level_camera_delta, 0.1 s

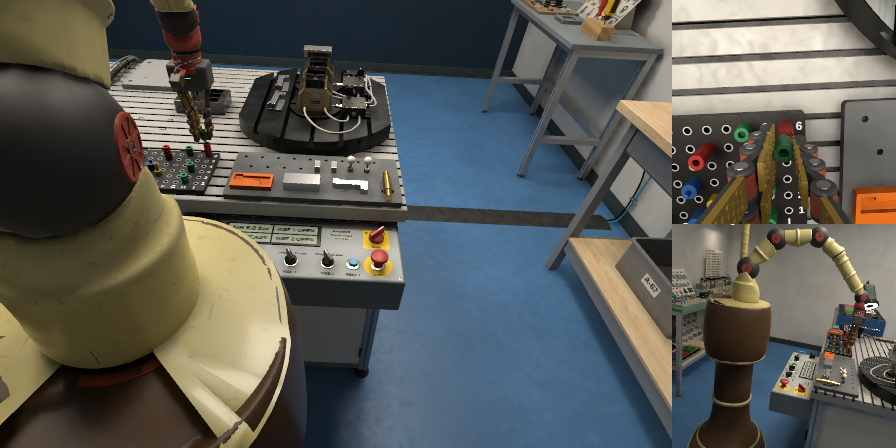R -323 516 907, 1 100 0, 100 -1 -3, 16. Base. Camera 1505, 3 67 74, 100 -4 0

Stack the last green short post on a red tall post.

R502500500500500500484 B500500500
